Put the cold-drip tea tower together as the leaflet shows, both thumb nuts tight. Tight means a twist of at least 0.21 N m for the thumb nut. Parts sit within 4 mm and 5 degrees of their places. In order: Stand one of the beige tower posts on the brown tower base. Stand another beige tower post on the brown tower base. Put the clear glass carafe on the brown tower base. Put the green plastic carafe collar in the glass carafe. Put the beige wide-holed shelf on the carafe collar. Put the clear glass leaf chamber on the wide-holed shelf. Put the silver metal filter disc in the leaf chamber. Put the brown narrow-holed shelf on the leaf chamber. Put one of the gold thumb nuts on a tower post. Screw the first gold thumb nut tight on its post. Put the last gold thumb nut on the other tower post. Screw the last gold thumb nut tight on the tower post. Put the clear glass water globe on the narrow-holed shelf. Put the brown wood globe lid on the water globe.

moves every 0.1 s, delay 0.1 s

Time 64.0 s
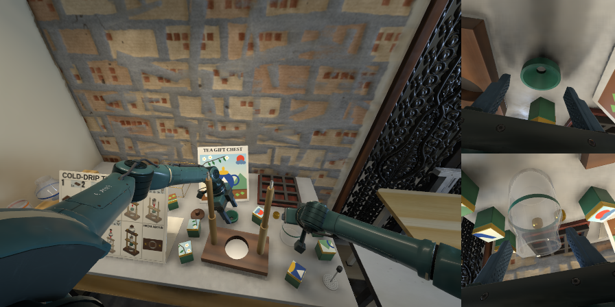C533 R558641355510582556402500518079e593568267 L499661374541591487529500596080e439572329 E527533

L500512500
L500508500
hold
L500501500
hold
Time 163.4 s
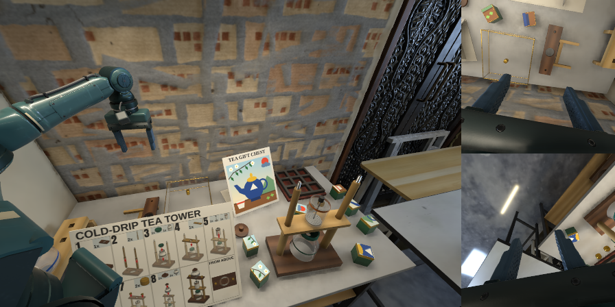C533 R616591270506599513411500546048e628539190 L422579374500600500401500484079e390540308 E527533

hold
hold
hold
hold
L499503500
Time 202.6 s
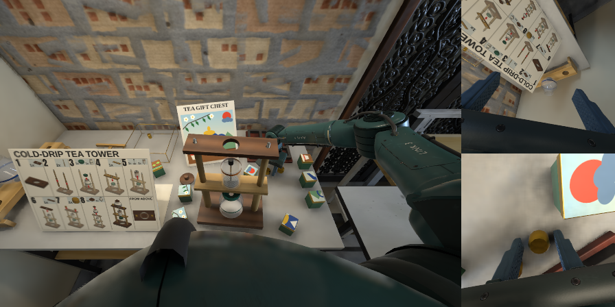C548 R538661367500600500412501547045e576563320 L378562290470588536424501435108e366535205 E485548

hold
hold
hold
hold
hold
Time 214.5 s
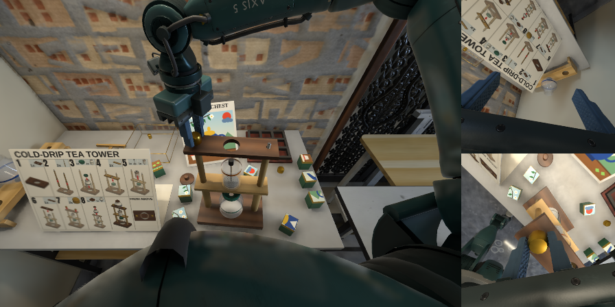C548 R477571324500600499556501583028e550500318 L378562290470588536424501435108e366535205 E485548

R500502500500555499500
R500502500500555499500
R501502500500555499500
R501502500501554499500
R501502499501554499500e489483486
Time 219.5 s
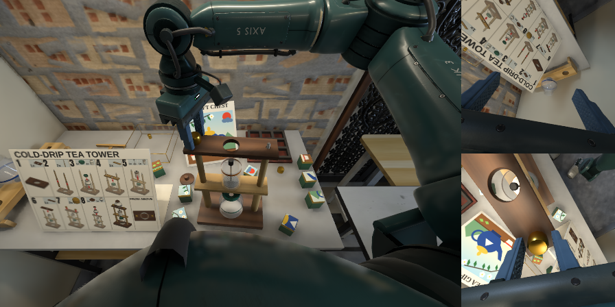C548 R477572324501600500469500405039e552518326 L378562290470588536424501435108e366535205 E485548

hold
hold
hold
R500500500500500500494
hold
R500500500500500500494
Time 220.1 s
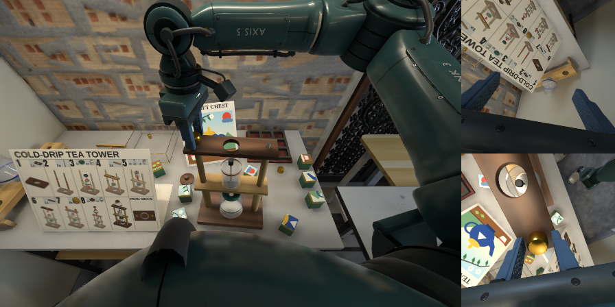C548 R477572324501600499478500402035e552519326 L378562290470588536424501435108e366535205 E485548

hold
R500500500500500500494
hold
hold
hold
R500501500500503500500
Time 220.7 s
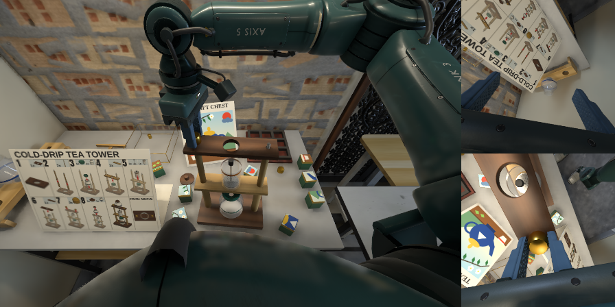C548 R477572324501600499478500402029e552519326 L378562290470588536424501435108e366535205 E485548

R500501500500509500500
R500502500501515500500
R500502500501520500500
R500502500500527500500
R500501501500536500500
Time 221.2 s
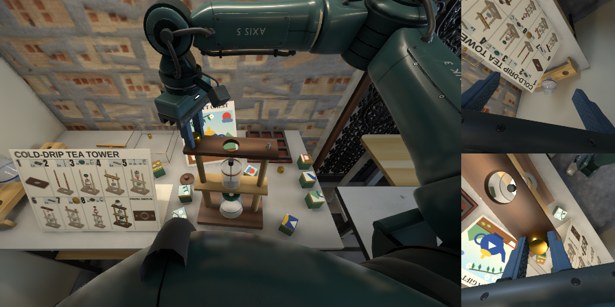C548 R477572324501600500454500411029e552518326 L378562290470588536424501435108e366535205 E485548

R500501501500543500500e500492498
R500501500500546500500
R500501500500548500500
R500501500500548499500
R500501500500548499500e499491497
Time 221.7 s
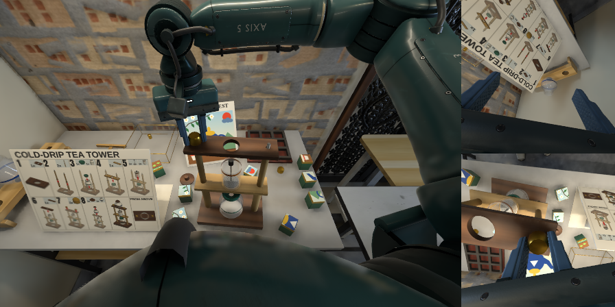C548 R477572324500600499403500476029e552515325 L378562290470588536424501435108e366535205 E485548

R501501500501548499500
R501501500501548499500
R500501500500548500500e499490496
R500501500500548500500
R500500500500548499500
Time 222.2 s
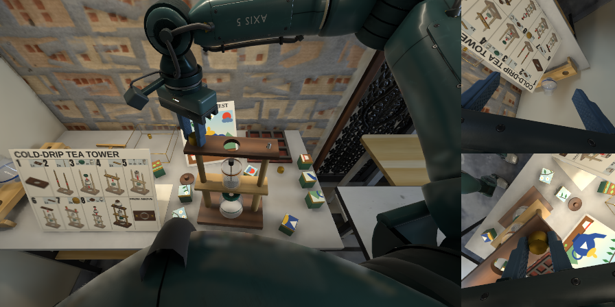C548 R477572324500600500422500562029e552510323 L378562290470588536424501435108e366535205 E485548

R500500500500547499500
R500500500500545500500
R500500500500539500500e498490496
R500500500500531500500
R500500500500520500500
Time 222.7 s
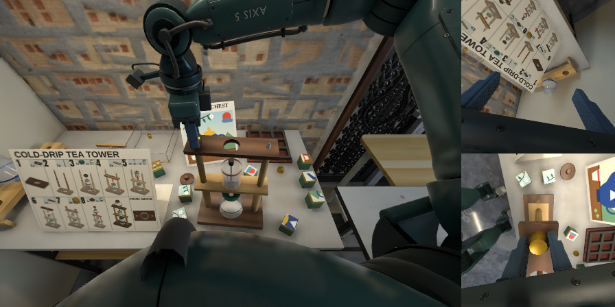C548 R477572324500600499492501600029e551505321 L378562290470588536424501435108e366536205 E485548

hold
R500500500500502499500
hold
R500500500500500500500
R500500500500506500500
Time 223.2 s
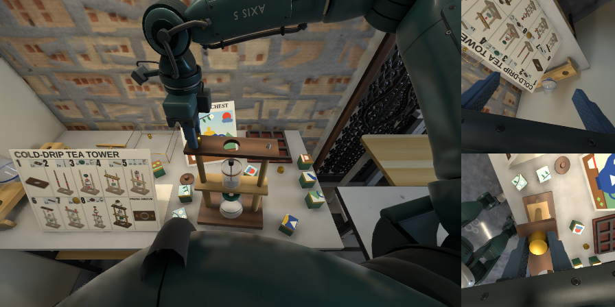C548 R477572324501600499505501600029e550504320 L378562290470588536424501435108e366535205 E485548

R500500500500517500500
R500500500500529500500
R500500500500540500500e498488494
R501500500501547500500
R501500500501551499500
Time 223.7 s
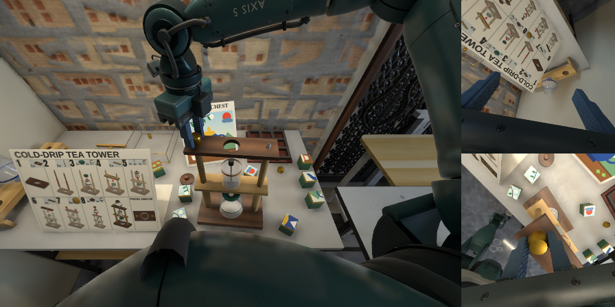C548 R477572324500600499553501585029e550501319 L378562290470588536424501435108e366535205 E485548

R500500500500553499500
R500500500500554500500
R500500500501554500500e493484488
R500500500501553499500
R500500500500553499500
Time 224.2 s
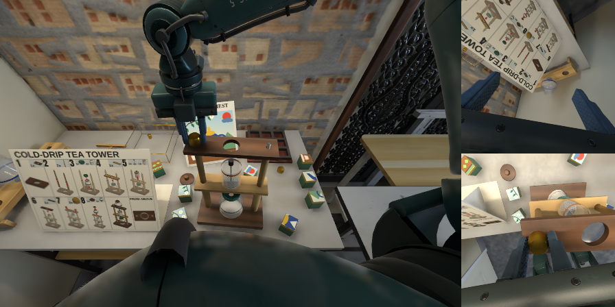C548 R477572324500600500600500499029e548493314 L378562290470588536424501435108e366535205 E485548

R500500500500554499500
R501500500500553499500
R501500500500550499500e489484486
R500500500500543499500
R500500500500535499500
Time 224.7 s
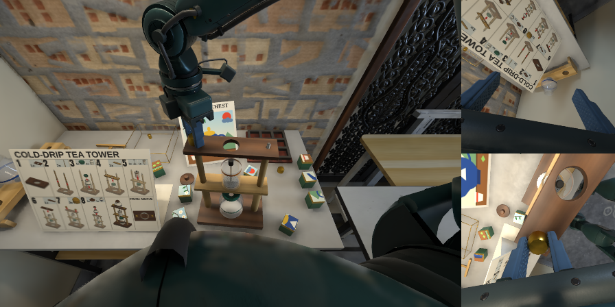C548 R477572324500600500555500416029e543486307 L378562290470588536424501435108e366536205 E485548

R500500500500523500500
hold
R500500500500502500500
hold
hold
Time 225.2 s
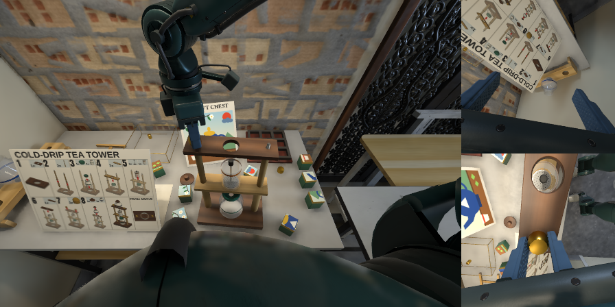C548 R477572324500600500529500404029e540483304 L378562290470588536424501435108e366535205 E485548

R500500500500499500515
R500500500500500500511
R500500500500500500500
hold
R500500500500494500500
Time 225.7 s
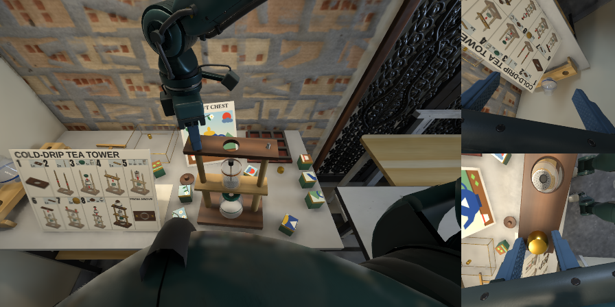C548 R477572324500600500530500405040e540483304 L378562290470588536424501435108e366535205 E485548

R500500500500483500500
R500500500500470500500
R500500500500459500500
R500500500499452500500
R500500500499448500500
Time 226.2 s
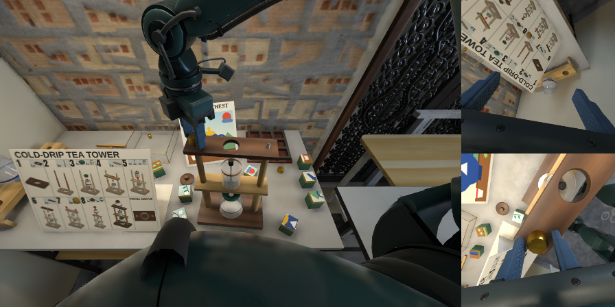C548 R477572324500600500567500425040e543486308 L378562290470588536424501435108e366535205 E485548

R500500500500446500500
R500500500500446500500
R500500500500445500500
R500500500500445501500e506513509
R500500500499445501500
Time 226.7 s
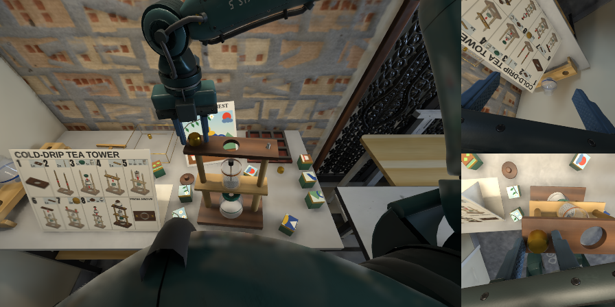C548 R477572324501600500596500529040e548495315 L378562290470588536424501435108e366535204 E485548

R500500500499446500500
R500501500500446500500
R500500500500446500500e504511506
R500500500500446500500
R500500499499446500500
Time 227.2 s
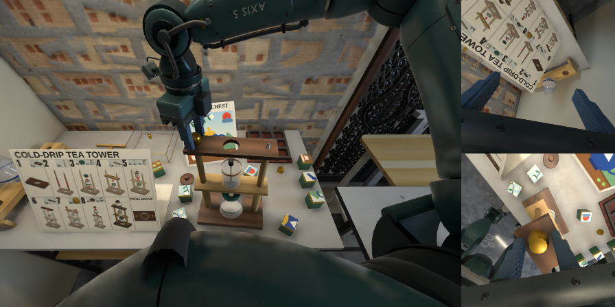C548 R477572324501600500524500597040e550502320 L378562290470588536424501435108e366535204 E485548

R500500499499445500500
R500500500500446501500e503510504
R500501500500446501500
R500500500500445500500
R500500500499446500500
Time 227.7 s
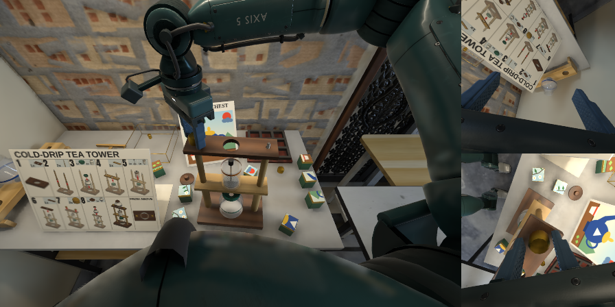C548 R477572324500600500428500569040e552509323 L378562290470588536424501435108e366535205 E485548

R500500501499446500500e500508503
R500500500500446500500
R500500499500445500500
R500501500500445500500
R500501500500446500500
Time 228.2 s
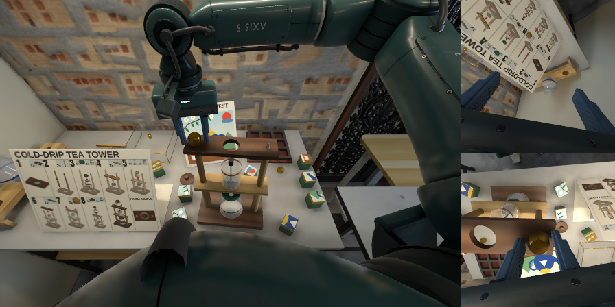C548 R477572324501600500404501472040e552515325 L378562290470588536424501435108e366535205 E485548

R500500500500447500500e500507502
R500500500499449500500
R500500500500456500500
R500500500500465500500
R500500500500477500500
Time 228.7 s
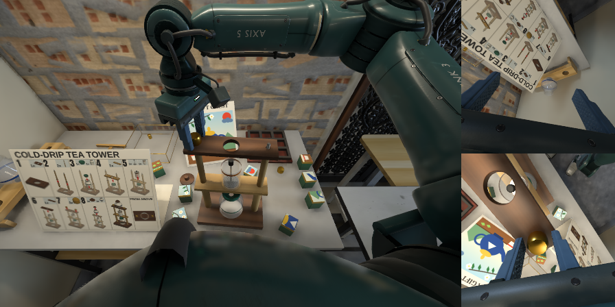C548 R477572324501600500464500407040e552519326 L378562290470588536424501435108e366535205 E485548

R500500500500490500500
R500500500
hold
hold
R500500500500500500494
hold
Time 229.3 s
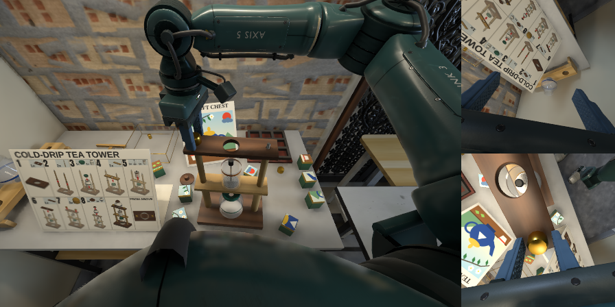C548 R477572324501600500478500402040e552520326 L378562290470588536424501435108e366535205 E485548

R500500500500500500494
R500500500500500500494
R500500500500500500494e500496499
hold
hold
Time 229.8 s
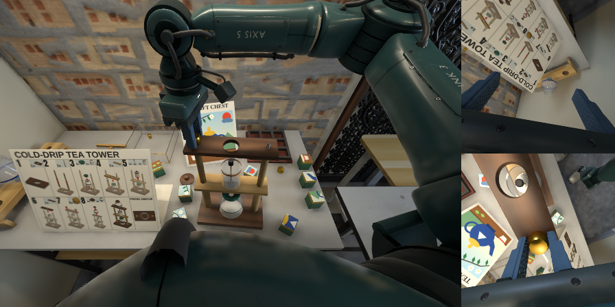C548 R477572324501600500478500402029e552520326 L378562290470588536424501435108e366535205 E485548

R500500500500500500494
R500500500500503500500
R500501500500509500500
R500501500500515500500
R500501500500520500500
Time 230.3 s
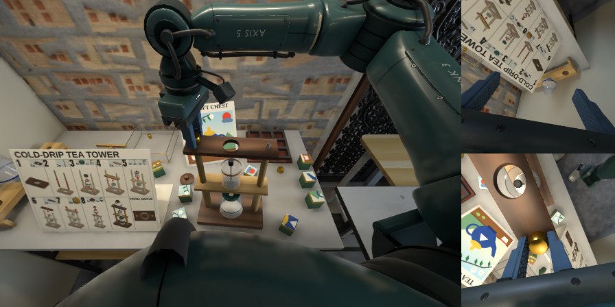C548 R477572324501600500472500404028e552519326 L378562290470588536424501435108e366535205 E485548

R500501500500528500500
R500501500500537500500
R500501500500543500500
R500501501500547500500e500490497
R500501501500548499500
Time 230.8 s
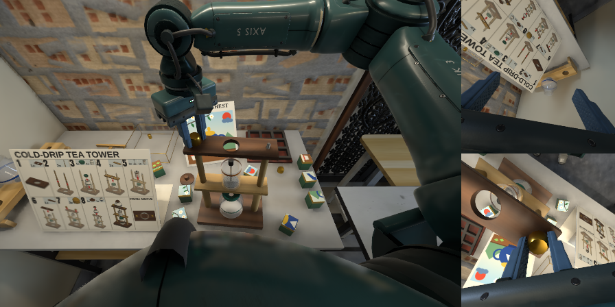C548 R477572324500600500423500436028e552518326 L378562290470588536424501435108e366535205 E485548

R500501500500548499500
R500501500501549499500
R501501500501549499500
R501501499500548499500
R501501500500546500500e499491497
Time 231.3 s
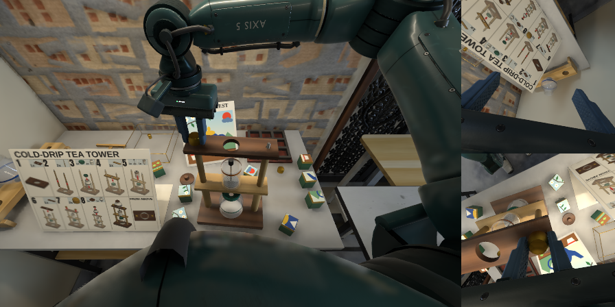C548 R477572324501600500403501524029e552513324 L378562290470588536424501435108e366535205 E485548

R500501500500539500500
R500501500500531499500
R500501500500521499500
hold
hold
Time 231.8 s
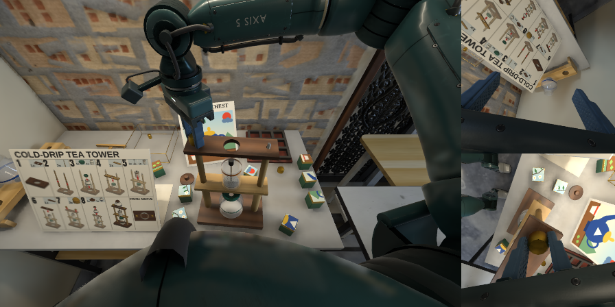C548 R477572324500600500438501579029e552509323 L378562290470588536424501435108e366535205 E485548

R500501500500500500500
hold
hold
R500501500500511500500
R500501500500523500500e498493497
R500501500500534500500
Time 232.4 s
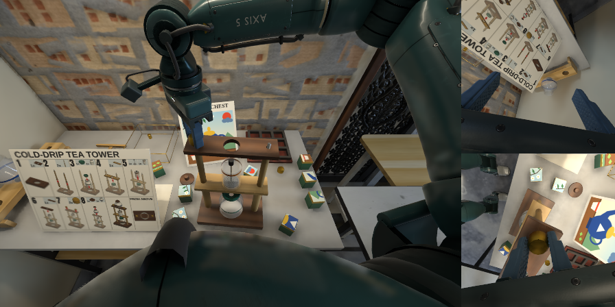C548 R477572324500600500445501584028e552509323 L378562290470588536424501435108e366535205 E485548

R500501500500543499500
R500501501500548499500
R501501501500551500500
R501501500500552500500e498486493
R500501500501552499500
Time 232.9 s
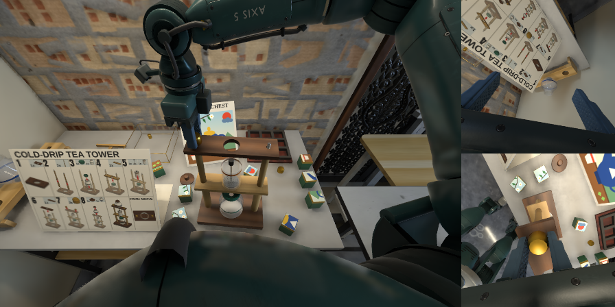C548 R477572324500600499524501597029e551504320 L378562290470588536424501435108e366535205 E485548

R500501500501550499500
R500501500500547500500
R500501500500538500500
R500501500500528499500
R500500500500516499500
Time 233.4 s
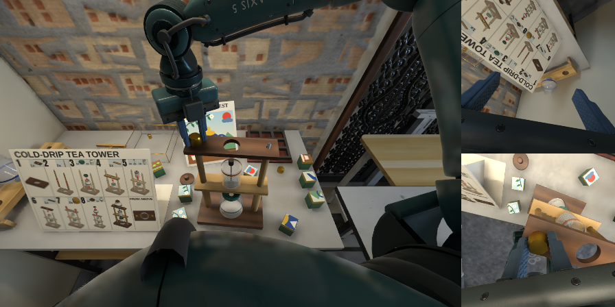C548 R477572324500600499588500548029e549497317 L378562290470588536424501435108e366535205 E485548

hold
hold
R500500500501511500500
R500500500501524500500e496491494
R500500500500536499500
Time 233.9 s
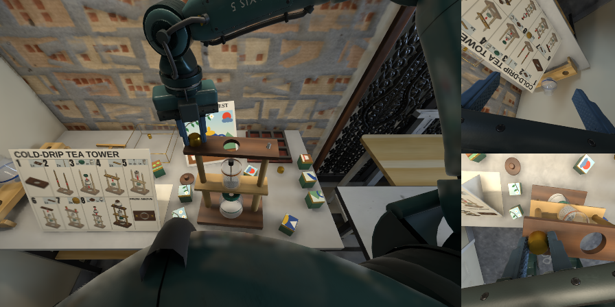C548 R477572324500600499597500523029e548496316 L378562290470588536424501435108e366535205 E485548

R500500500500544499500
R500500500500550499500
R501500500500553499500e490484487
R501500500500551499500
R500500500500548499500
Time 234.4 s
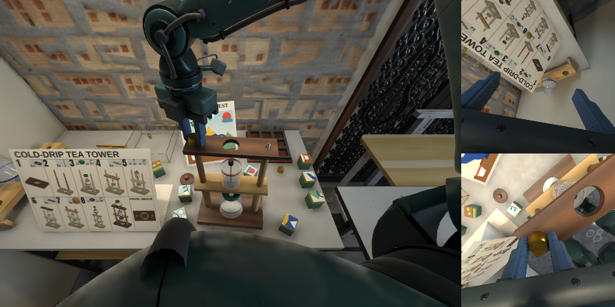C548 R477572324500600500582500442029e545489310 L378562290470588536424501435108e366535205 E485548

R500500500500540499500
R501500500500529499500
R500500499500516500500
hold
R500500500
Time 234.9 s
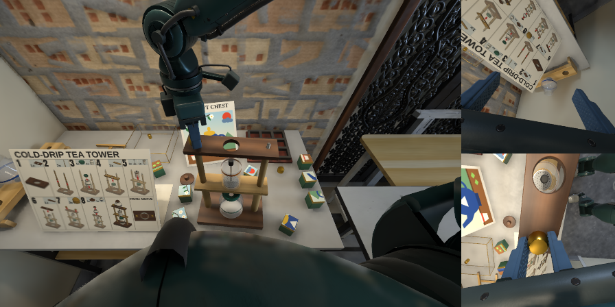C548 R477572324500600500530500405029e541484305 L378562290470588536424501435108e366535205 E485548

hold
R500500500500500500514
R500500500500500500511
hold
hold
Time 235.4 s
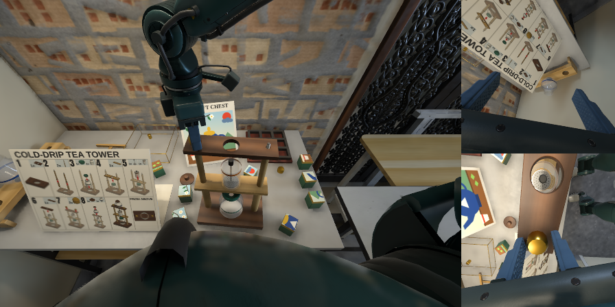C548 R477572324500600500530500404039e541484305 L378562290470588536424501435108e366535205 E485548

R500500500500498500500
R500500500500488500500
R500500500500476500500
R500500500500464500500
R500500500500455500500
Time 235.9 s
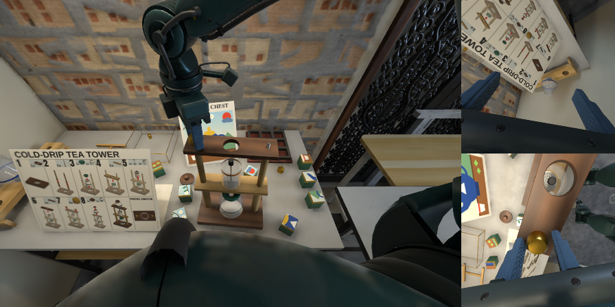C548 R477572324500600500553500415039e543485307 L378562290470588536424501435108e366535205 E485548

R500500500500450500500
R500501500499447500500
R500501500499446500500
R500500500500446500500e506513509
R500500500500446501500
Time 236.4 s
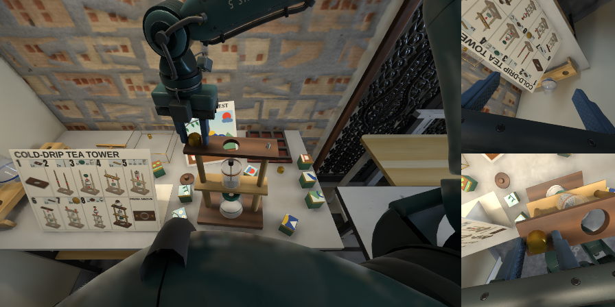C548 R477572324500600499600500497040e547493314 L378562290470588536424501435108e366535204 E485548

R500500499500445500500
R500500500500445500500
R500500500499446500500e504512507
R500500500499446500500
R500499500500446501500
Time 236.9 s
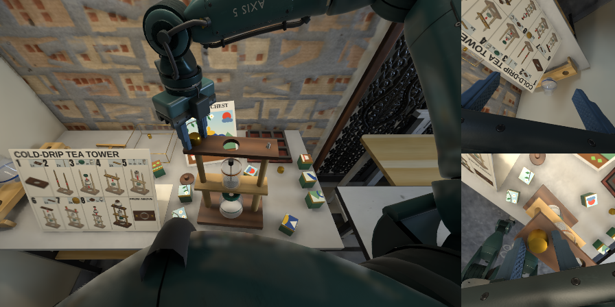C548 R477572324501600499553500585040e550501319 L378562290470588536424501435108e366535205 E485548

R500500500500446501500
R500501500500445500500e501510505
R500501500500445500500
R499500500499446500500
R500500501499446500500
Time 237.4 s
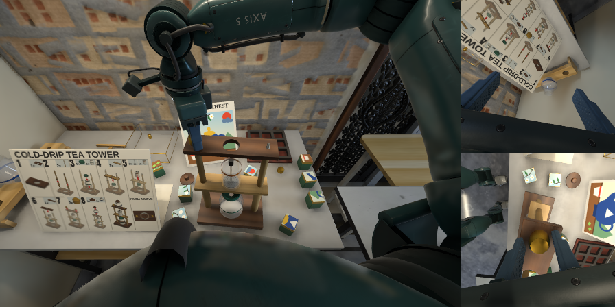C548 R477572324501600500453501588040e551507322 L378562290470588536424501435108e366535205 E485548

R500500501500446500500e501509503
R500500500500445500500
R500500499500445500500
R500500500500446500500
R500500500499445500500e500506502
